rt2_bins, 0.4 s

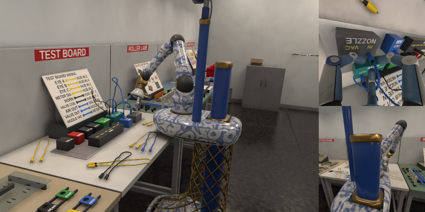R 428 -43 93, 15 48 -87, 26 83 50, 30, tips 0 -23 132, 20 12 133, -20 11 132. Base. Camera -353 1637 597, 32 -92 -25, -94 -34 5

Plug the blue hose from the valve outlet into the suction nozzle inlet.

0 122 111 161 128 128 128 182 128 127 128 129 129 128 126 129 128 128 128 128
